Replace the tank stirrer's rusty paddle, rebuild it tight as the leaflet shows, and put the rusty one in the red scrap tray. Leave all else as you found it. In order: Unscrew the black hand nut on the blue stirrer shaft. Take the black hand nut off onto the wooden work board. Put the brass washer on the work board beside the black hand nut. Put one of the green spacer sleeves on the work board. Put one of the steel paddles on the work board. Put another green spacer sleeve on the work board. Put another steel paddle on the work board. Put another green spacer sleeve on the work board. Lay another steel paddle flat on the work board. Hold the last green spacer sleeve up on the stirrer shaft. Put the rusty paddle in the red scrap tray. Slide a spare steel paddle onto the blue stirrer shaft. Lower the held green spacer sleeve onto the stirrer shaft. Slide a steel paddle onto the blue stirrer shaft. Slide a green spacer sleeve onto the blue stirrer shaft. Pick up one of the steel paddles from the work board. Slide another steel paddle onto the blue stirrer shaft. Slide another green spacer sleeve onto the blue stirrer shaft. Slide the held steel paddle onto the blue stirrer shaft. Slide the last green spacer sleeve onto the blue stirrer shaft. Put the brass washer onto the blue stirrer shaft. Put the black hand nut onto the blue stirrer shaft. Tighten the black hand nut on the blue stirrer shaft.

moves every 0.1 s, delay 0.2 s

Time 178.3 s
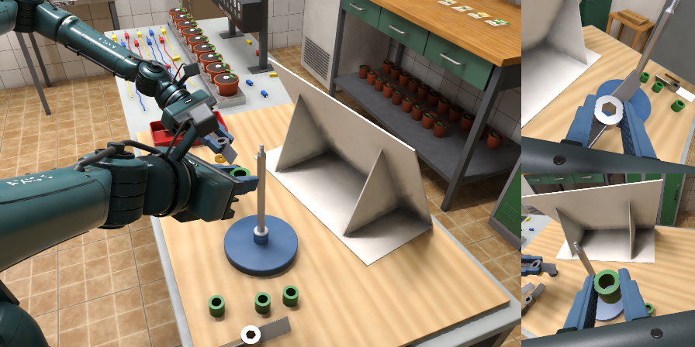C539 R497594356553549569579501438025e447528256 L481625415573542447441502420029e374569462

L506477487502506501500
L509475485503501502500
L511475483503499503500
L511475483502498503500
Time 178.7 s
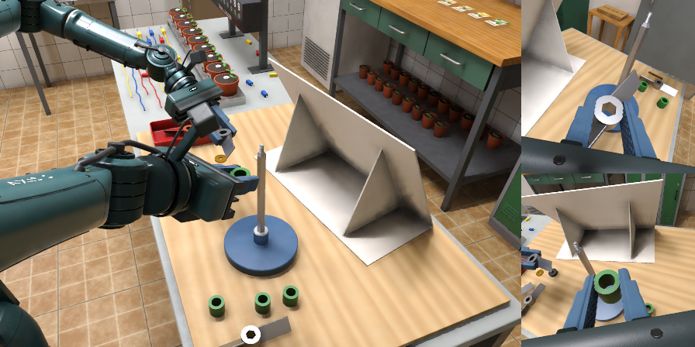C539 R497594356553549569579501438025e447528256 L483617411567545441433503426029e377569462

L510476482502497503500
L509475482502497502500
L509476480502497503500
L510477479502497503500
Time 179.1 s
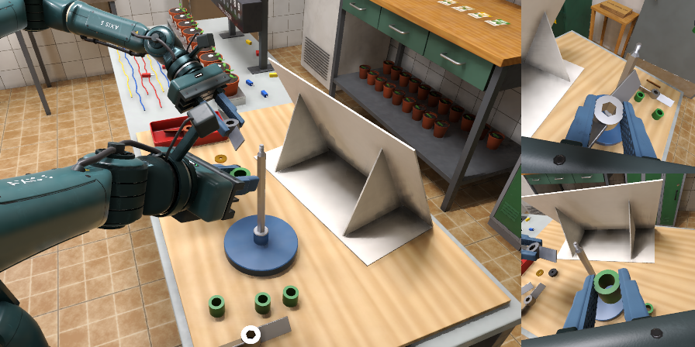C539 R497594356553549569579501438025e447528256 L487607403567550445435503424029e381568462

L511478480503497503500
L512479480503497503500
L514482478502498503500
L517489476502498502500
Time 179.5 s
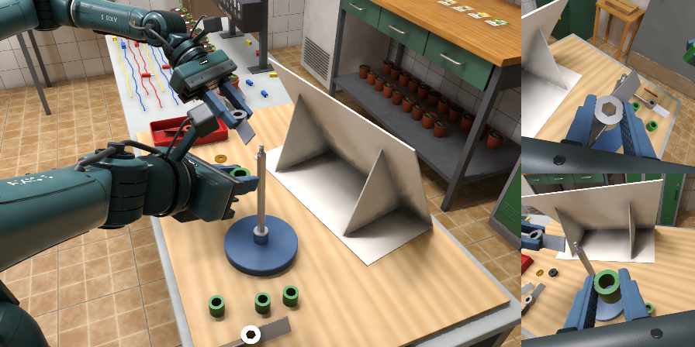C539 R497594356553549569579501438025e447528256 L492597394567556450438504421029e389567460

L518499476
L517507477
L512508482
L506506490
